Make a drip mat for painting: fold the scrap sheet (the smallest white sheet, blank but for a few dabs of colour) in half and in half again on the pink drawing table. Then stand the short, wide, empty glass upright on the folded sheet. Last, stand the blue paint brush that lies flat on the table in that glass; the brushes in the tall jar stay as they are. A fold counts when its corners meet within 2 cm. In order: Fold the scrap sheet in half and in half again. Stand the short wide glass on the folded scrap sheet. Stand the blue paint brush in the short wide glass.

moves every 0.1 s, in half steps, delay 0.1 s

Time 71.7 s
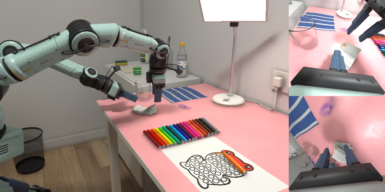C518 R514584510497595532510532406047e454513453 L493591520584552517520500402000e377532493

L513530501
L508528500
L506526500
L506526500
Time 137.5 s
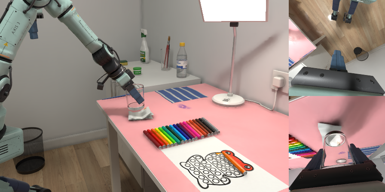C518 R495583497555582516471501596082e416480467 L383520533500600500407500538000e316474502

R505544488500504503500
R507538498499502507500
R509532502498502511500
R510520504498500511500
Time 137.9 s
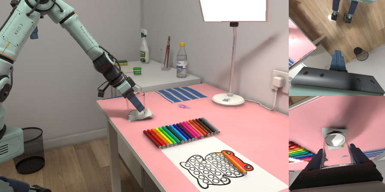C518 R496590496553583515473501596082e419484471 L383520533500600500407500538000e316474502

R507510504499500510500e550502445
R506504503e531502463
Re516502482
hold
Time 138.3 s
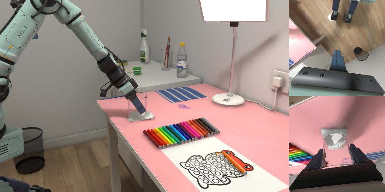C518 R497591496550586514473500596082e425484464 L383520533500600500407500538000e316473502

hold
hold
hold
R501502501500500500512
hold
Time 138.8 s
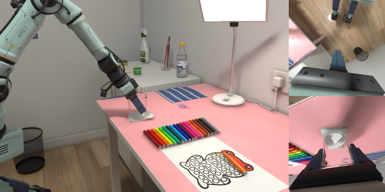C518 R497591496550586514473500596083e425484464 L382520533500600500407500538000e316473502

hold
hold
R494492497
R486478495
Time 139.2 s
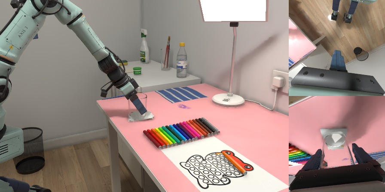C518 R497591497550586514473500596094e425484464 L383520533500600500407500538000e316473502

R477458493
R468442490
R461430489
R457418488
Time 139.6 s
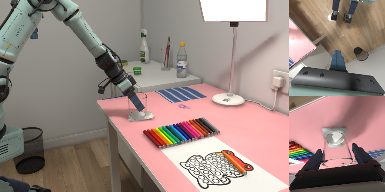C518 R494585496550586514473500596094e422479457 L383520533500600500407500538000e316473502

R457416488
R463424488
R473444491
hold
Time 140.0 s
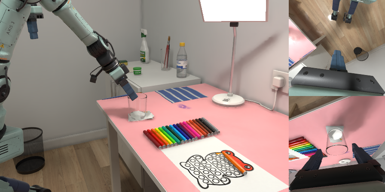C518 R487572494550586514473500596094e419474442 L382520533500600500407500538000e316473502

R493486499
hold
hold
hold
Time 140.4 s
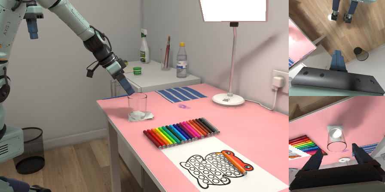C518 R486569493550586514473500596094e418473440 L383520533500600500407500538000e316473502

R520502499495490506500
R540504498492482512500
R561504499489474517500
R571504500488470519500
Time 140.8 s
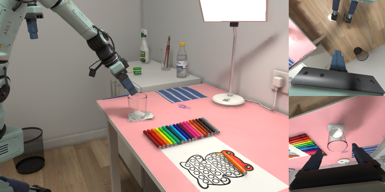C518 R490570493544589514466502594094e419474444 L383520533500600500407500538000e316473502

R575502501487466520500
R579504502487464523500
R584504503487460526500
R588506502486458528500e579576556
